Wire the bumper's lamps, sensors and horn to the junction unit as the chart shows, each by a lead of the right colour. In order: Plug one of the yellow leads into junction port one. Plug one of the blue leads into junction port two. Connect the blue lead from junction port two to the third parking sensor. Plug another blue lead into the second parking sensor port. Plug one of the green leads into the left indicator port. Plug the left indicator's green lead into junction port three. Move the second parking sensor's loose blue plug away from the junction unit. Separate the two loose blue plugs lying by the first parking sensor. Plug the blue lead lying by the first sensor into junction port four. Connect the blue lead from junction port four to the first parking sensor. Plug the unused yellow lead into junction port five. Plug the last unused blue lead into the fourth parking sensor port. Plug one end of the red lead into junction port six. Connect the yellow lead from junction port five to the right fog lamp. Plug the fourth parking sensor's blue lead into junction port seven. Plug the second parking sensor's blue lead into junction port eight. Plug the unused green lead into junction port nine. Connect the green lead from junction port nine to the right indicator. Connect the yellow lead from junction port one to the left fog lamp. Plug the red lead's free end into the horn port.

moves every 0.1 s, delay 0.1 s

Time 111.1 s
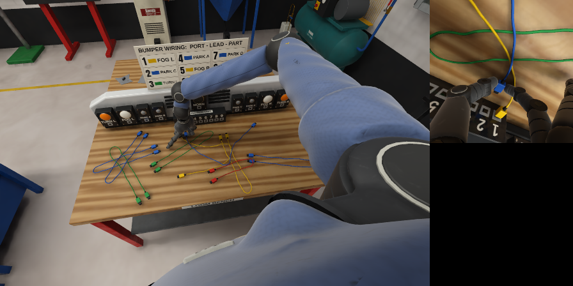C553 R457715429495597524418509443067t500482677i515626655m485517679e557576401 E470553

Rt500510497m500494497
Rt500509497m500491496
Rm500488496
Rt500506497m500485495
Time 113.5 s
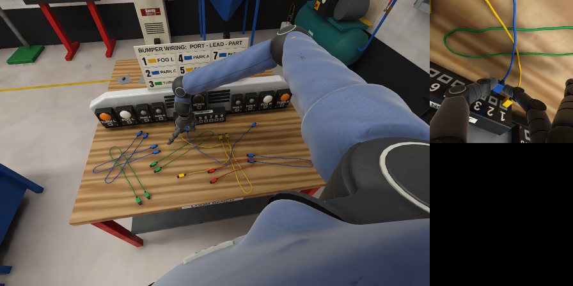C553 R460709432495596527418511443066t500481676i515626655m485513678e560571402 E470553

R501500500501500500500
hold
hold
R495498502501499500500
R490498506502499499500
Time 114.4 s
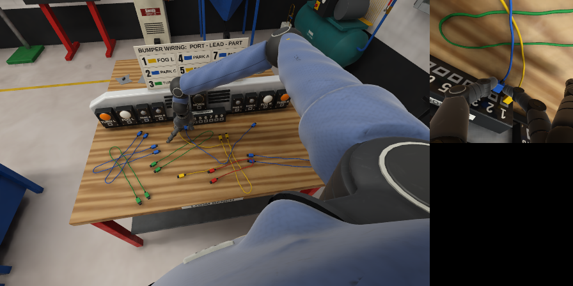C553 R456710437495595530419514443066t500481676i515626655m485513678e555572402 E470553

R500498503
hold
R499498499
hold
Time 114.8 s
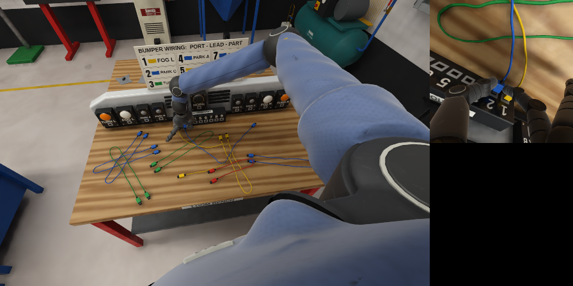C553 R455710439495595530419514442066t500481676i515626655m485513678e554572402 E470553

hold
hold
R500498505500498500500
R500498511500496500500
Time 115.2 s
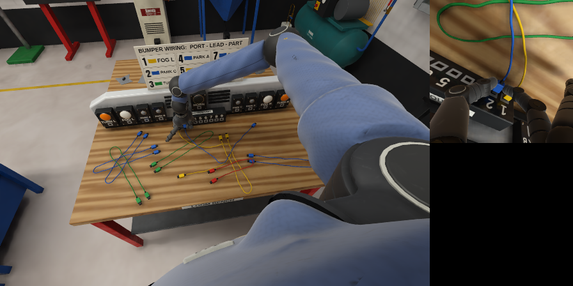C553 R455710439495595530419514442066t500481676i515626655m485513678e554572402 E470553

R499498509500497500500
hold
hold
R499499500
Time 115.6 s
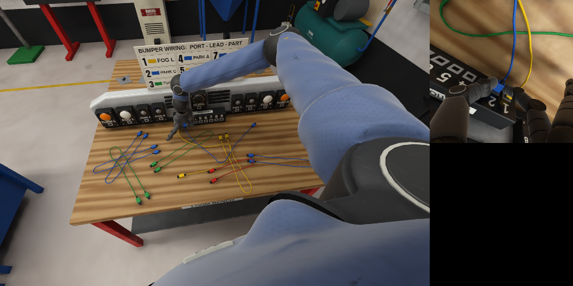C553 R455710442494595530422514439066t500481676i515626655m485513678e554572403 E470553

hold
R500499500
hold
hold
Rt500492500m500505500
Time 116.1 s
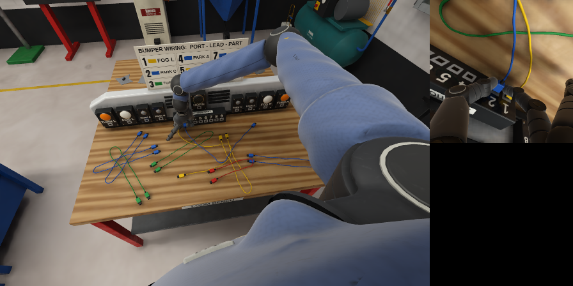C553 R455710441494595530422514439066t500481676i515626655m485513678e555572402 E470553

Rt500487500m500509500
Rt500488499m500508499
Rt500494500m500510500
R499498498t500502500m500510502
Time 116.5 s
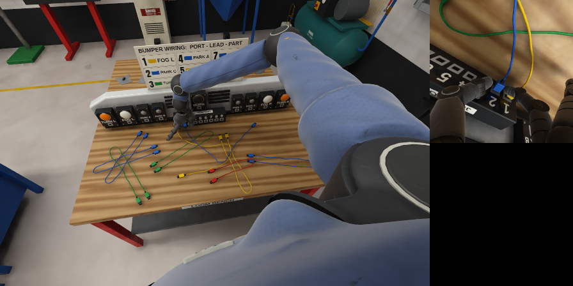C553 R455710442494595530422514439079t500469675i515626655m485517676e555572402 E470553

Rt500505501m500508504
Rt500505500m500502503
Rm500496502
Rt500502500m500493501
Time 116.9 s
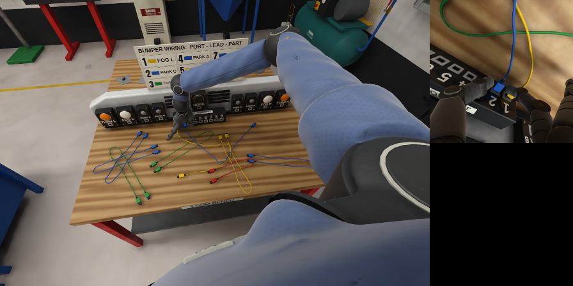C553 R455710441494595530422514439077t500474676i515626655m485520678e555572402 E470553

Rm500492501
Rm500493500
Rm500500499
Rm500504498
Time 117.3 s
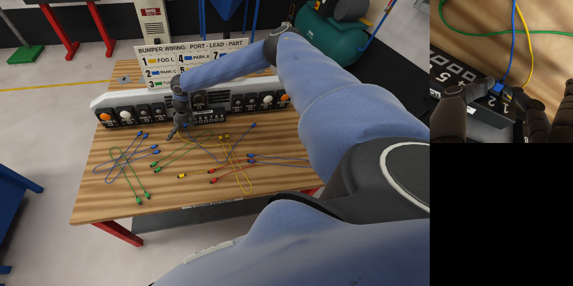C553 R455710441494595530422514439072t500475676i515626655m485512679e555572402 E470553

Rm500508499
R501495495m500507499
R501493491500499499500m500503500
R501496491499496498500t500499501m500499501
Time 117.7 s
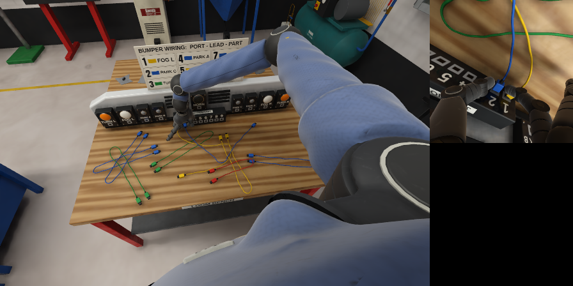C553 R456709440494595530422514439075t500475676i515626655m485519677e555572402 E470553

R501501492497494498500
R501504495496493497500
R501504496496492496500m500498500
R500503496497492496500
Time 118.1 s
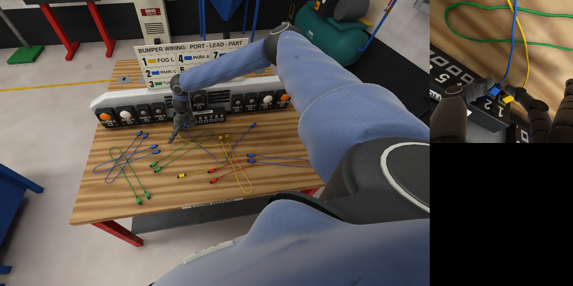C553 R456710438495597525428514432075t500474677i515626655m485518678e555571402 E470553

R500503496497492497500
R500501497498495498500
hold
hold
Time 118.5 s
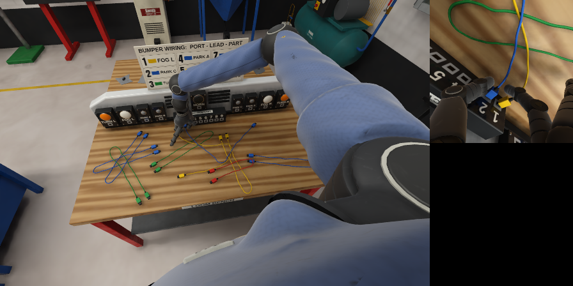C553 R456712437497598522436514425075t500474677i515626655m485517678e552571402 E470553

hold
R500497498e497497501
R501496498e497497501
Re499500500
hold
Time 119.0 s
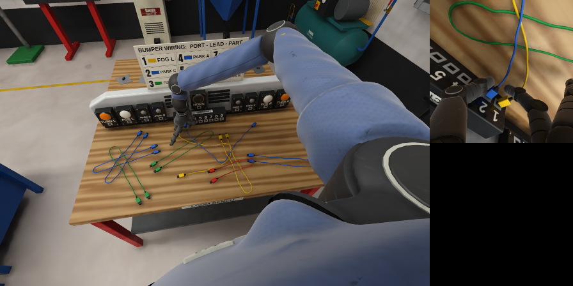C553 R457710437497598522435514425075t500474677i515626655m485517678e552569403 E470553

hold
hold
Rt500512500m500494500
hold
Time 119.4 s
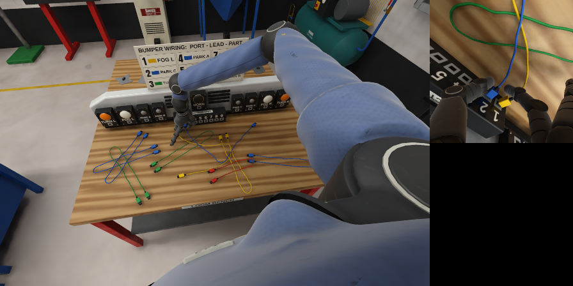C553 R457711437497598522435514425074t500474677i515626655m485516678e552569403 E470553

Rt500512500
hold
hold
Rt500501499
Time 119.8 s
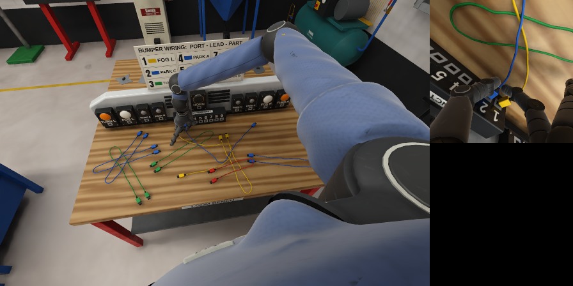C553 R457711437497598522435514425059t500487677i515626655m485511678e552569403 E470553

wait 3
R499498499
R498499501
R498499502
R498499503
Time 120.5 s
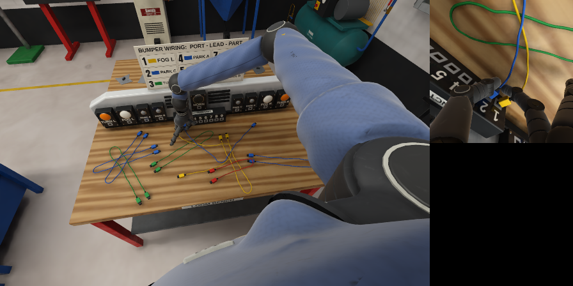C553 R456711437497598522435514425058t500488676i515626655m485511678e552569403 E470553

R497498508t500501501
R496498512t500500502
R496497511t500496503
R497498507t500492504m500496498
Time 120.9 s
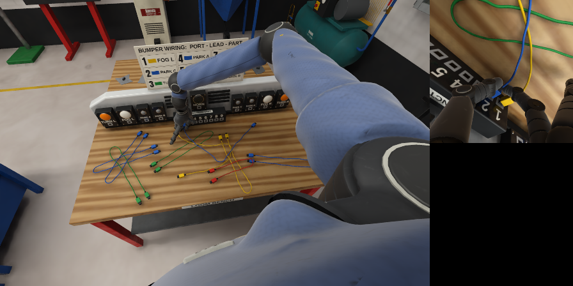C553 R456711440497598521435514425055t500492676i515626655m485513679e550570403 E470553

Rt500487504m500492497
Rt500483504m500490496
Rt500481504m500489496
R496497504t500483503m500489495
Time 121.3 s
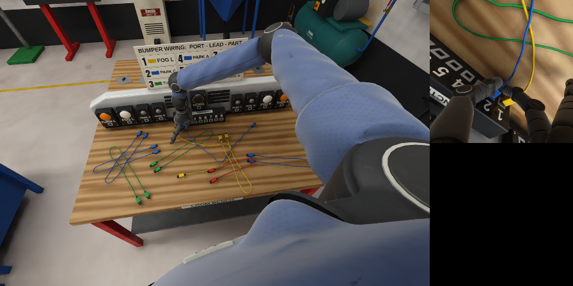C552 R456711441497598521435514425056t500490676i515626655m485511678e549570403 E470553

R498496498t500483503m500491496
R501493492t500486504m500494497
R505483490501501500500t500492503m500499499
R512474490500503500500t500507500m500504501
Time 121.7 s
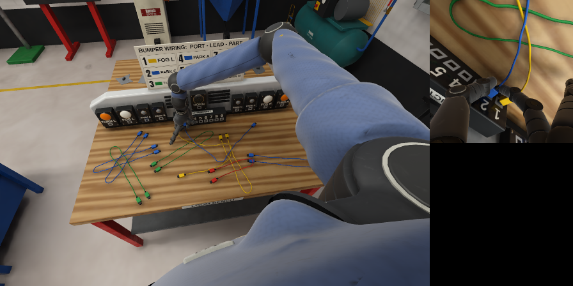C553 R456710439497598521435514425067t500476679i515626655m485505676e551570403 E470553

R527477496500508501500t500512498m500508503
R543488501500514501500t500511498m500506503e535493498
R554497504500517501500t500507498
R556498506500518501500
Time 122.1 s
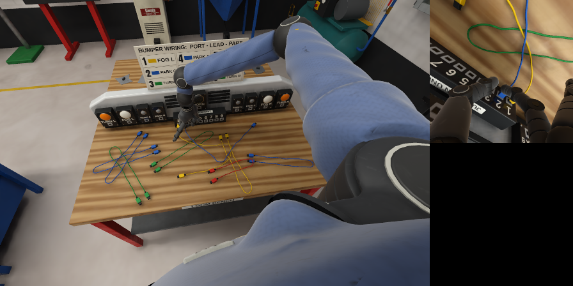C553 R467703437498597522427514433061t500484678i515626655m485511678e563565403 E470553

R557498506500518501500m500499500
R557498505500518500500e541499491
R558499505500518500500e540497490
R556499505500518501500
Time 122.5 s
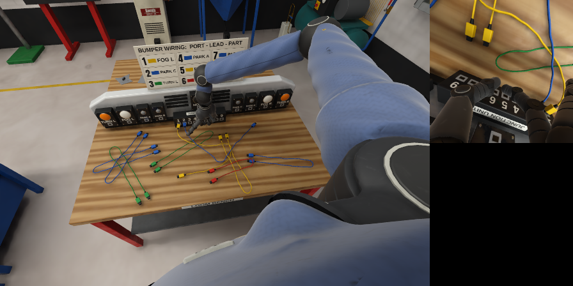C553 R491703440503597522412513455058t500487677i515626655m485511678e582565399 E470553

R557501505501518501500
R557501506501518500500
R557502506501518500500e535500486
R557503506501518501500e532498486
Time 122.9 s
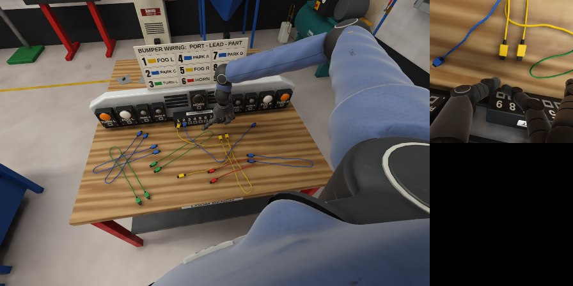C553 R516704443507597522403511481058t500488677i515626655m485510678e599564393 E470553

R557503505501518501500
R556503505501518500500
R555504505501517500500
R550503505501516500500
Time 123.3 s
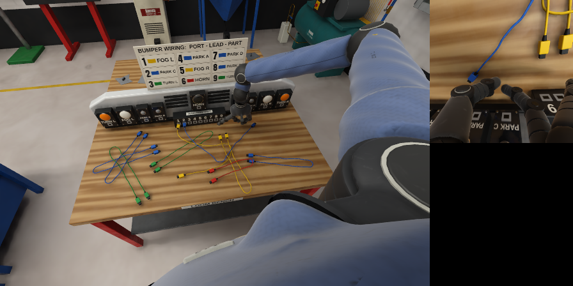C553 R540706446512597520401510507058t500488677i515626655m485510678e613564387 E470553

R540502503501513500500
R528501502501509500500e510499494
R514499501
hold
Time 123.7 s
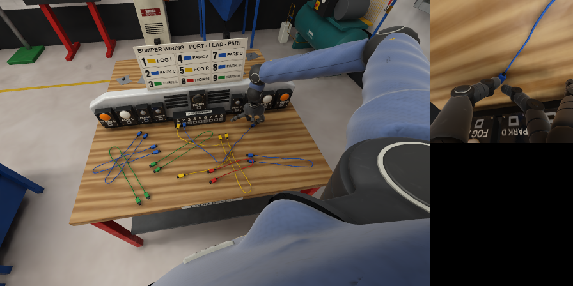C553 R558707448515597519404509527058t500488677i515626655m485510678e622564382 E470553

hold
hold
Rt500488500m500508499
hold
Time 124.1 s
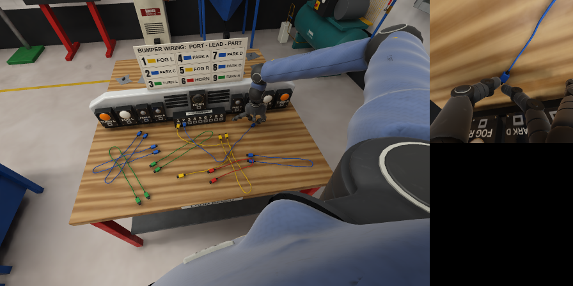C553 R559707449515597519404510527058t500488677i515626655m485510678e623563381 E470553

Rm500509500
Rm500508501
hold
Rm500503500
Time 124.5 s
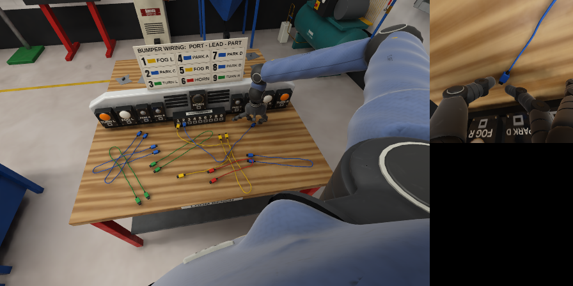C553 R559707449515597519404510527074t500476677i515626655m485519678e622563381 E470553

hold
hold
hold
R496508500
R494516501
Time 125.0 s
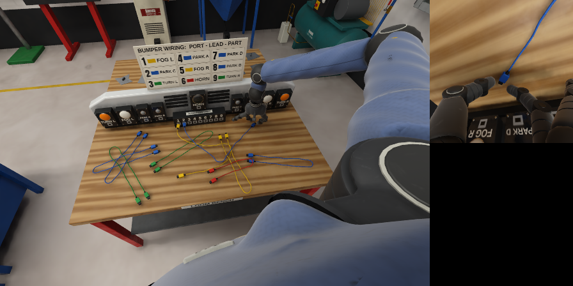C553 R559708449515597519404510527076t500476677i515626655m485522678e622563381 E470553

R495518501
R498513500
R500506498
hold
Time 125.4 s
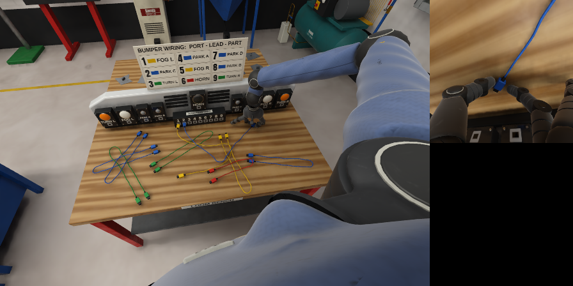C553 R557715449515597519404510527076t500476677i515626655m485522678e619567383 E470553

R500498499
hold
hold
hold
hold
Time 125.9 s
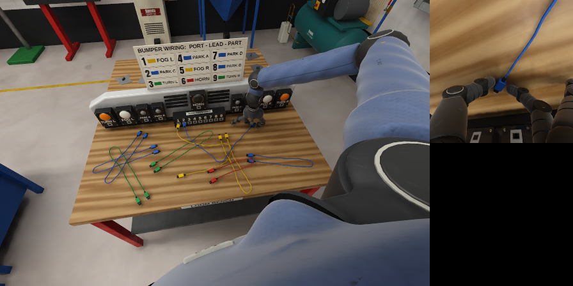C553 R557715449515597519404510527076t500476677i515626655m485522678e619567383 E470553

R499498499t500501500
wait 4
Rt500499500
R500499499
hold
hold
Rt500513499m500492501
Rt500511501
Rt500510501
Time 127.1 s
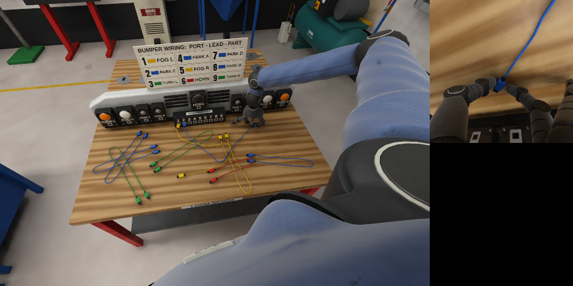C553 R557715450515597519404510527069t500481677i515626655m485519678e618567383 E470553

Rt500511500m500492501
Rt500511498m500489499
Rt500510496m500487496
Rt500505495
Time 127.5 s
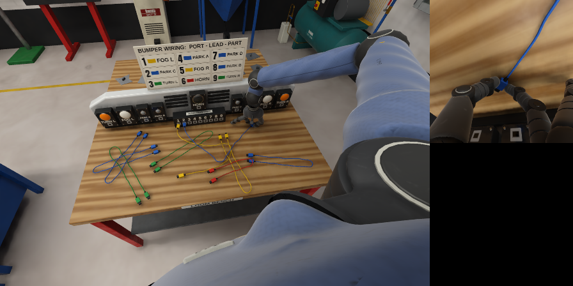C553 R557715450515597519404510527064t500485679i515626655m485517681e618567384 E470553

Rt500499497m500490496
Rt500496497m500491496
Rt500498496m500493496
Rt500501496m500495496
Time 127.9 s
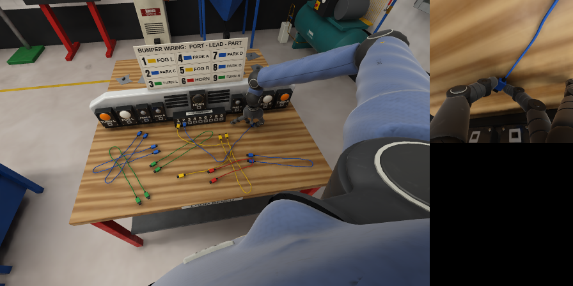C553 R557715450515597519404510527067t500480677i515626655m485514679e619567383 E470553

Rt500506497m500497497
hold
hold
R499497498
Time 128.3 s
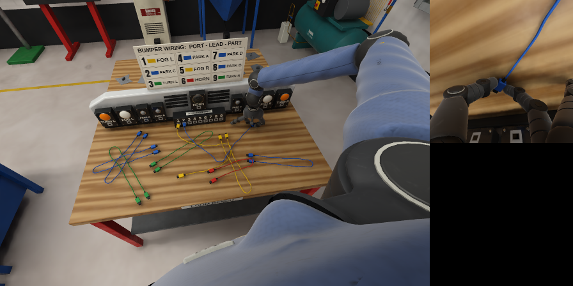C553 R557715450515597519404510527066t500482674i515626655m485515677e618567383 E470553

hold
hold
hold
R500489498
R500480498
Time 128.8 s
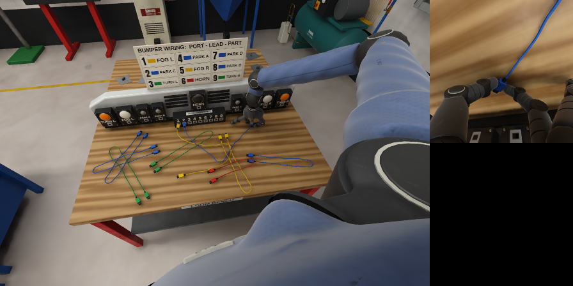C553 R557715449515597519404510527066t500482674i515626655m485515677e619567383 E470553

R500473498
R499474498
R500483499e500492501
Re497497502
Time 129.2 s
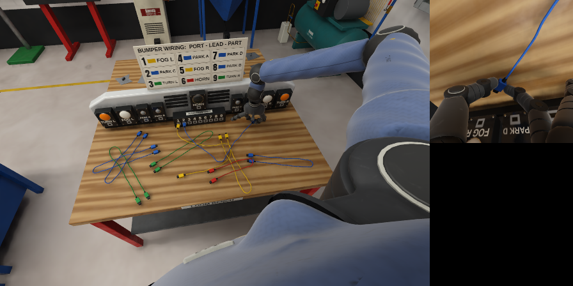C553 R557706449515597519404509527066t500482674i515626655m485515677e622564382 E470553

hold
hold
hold
hold
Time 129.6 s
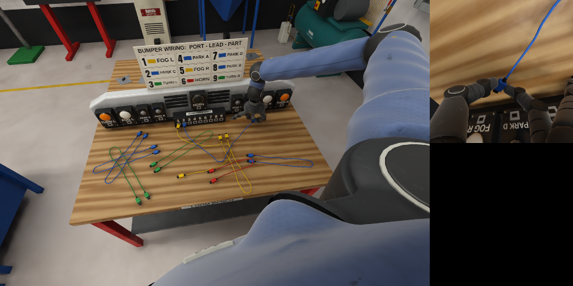C553 R557705449515597519404510527066t500482674i515626655m485515677e622563382 E470553

R496495497500493501500
R492492496500485501500
R489489496501477502500
R486488496501472503500
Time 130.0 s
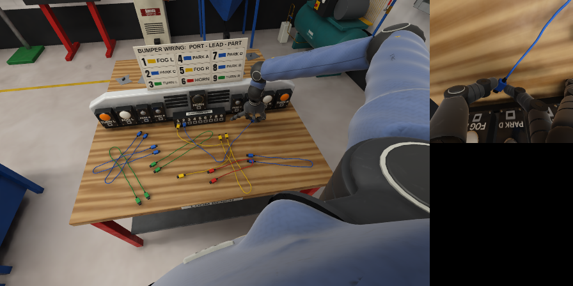C553 R556704449512597520402509517066t500482674i515626655m485515677e624562381 E470553

R485487495500468503500
R484486495500467503500e514492491
R485487496500467503500e511491493
R484489498499469504500
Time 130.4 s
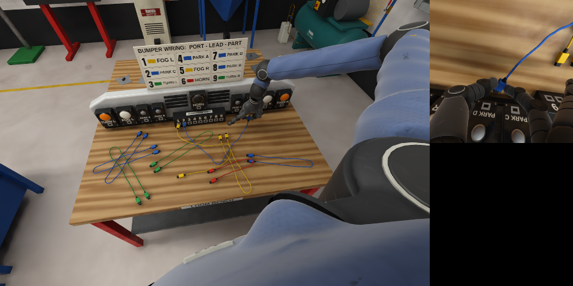C553 R549699448499597523404505472066t500482674i515626655m485515677e630559377 E470553

R486496506499476503500
R490503516500484502500
R493509520500492501500
R495511520
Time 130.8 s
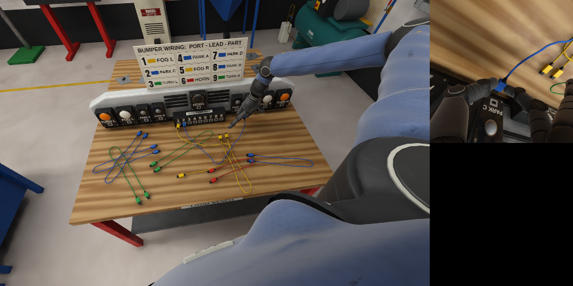C553 R543698451487597519420502440066t500482674i515626655m485515677e630558377 E470553

R497506512
hold
hold
hold
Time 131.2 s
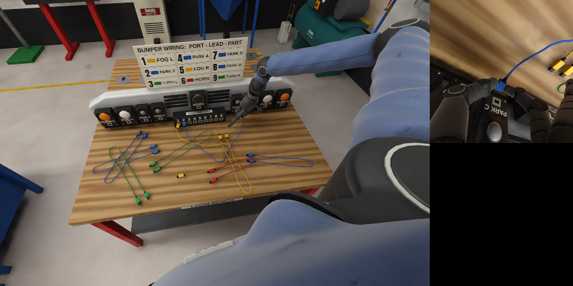C553 R542701456487597519421501438066t500482674i515626655m485515677e626559379 E470553

hold
R493499502501500500500
R488499506502500500500
R486499507503500500500
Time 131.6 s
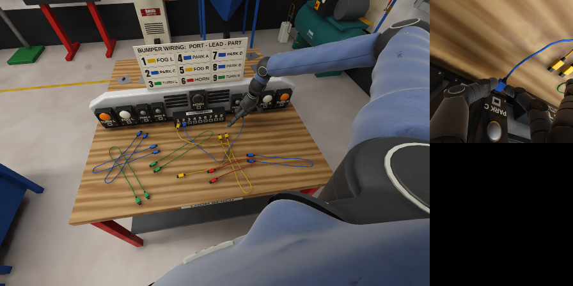C553 R541701457486597520421501438066t500482674i515626655m485515677e625559380 E470553

R487498507503500500500
R491498506
R495498506
hold
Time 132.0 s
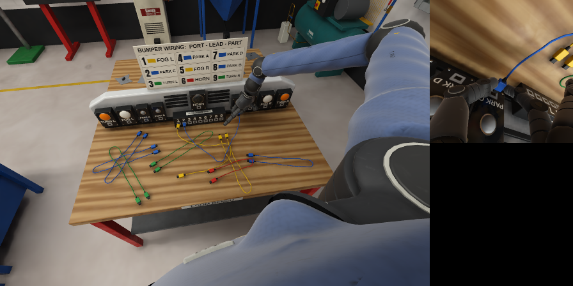C553 R536701460486596522421503438066t500482674i515626655m485515677e622560382 E470553

hold
hold
hold
R500497499501500499500
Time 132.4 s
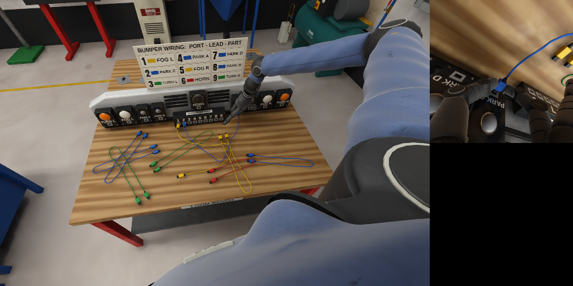C553 R536701461486596523421503438066t500482674i515626655m485515677e621561383 E470553

R500497500
R498497505
R498498510e490500506
R498498507
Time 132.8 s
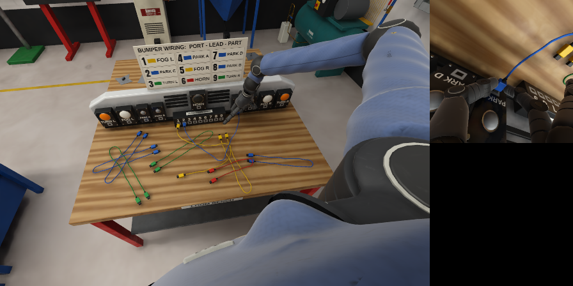C553 R535701463487596523421504438066t500482674i515626655m485516677e620561383 E470553

hold
Rt500503504m500498501
Rt500507503m500496502
Rt500500503m500499501
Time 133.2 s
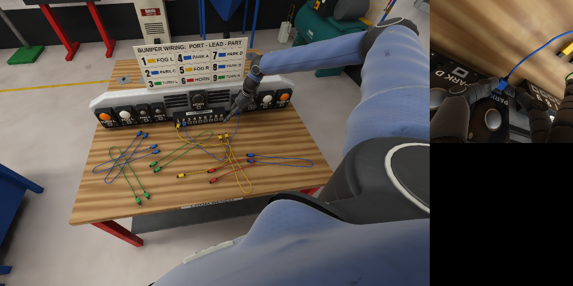C553 R535701465487596524421504439066t500483676i515626655m485517679e619560384 E470553

Rt500495498m500499498
Rt500493497m500503498
Rt500493496m500506498
Rt500493496m500507498
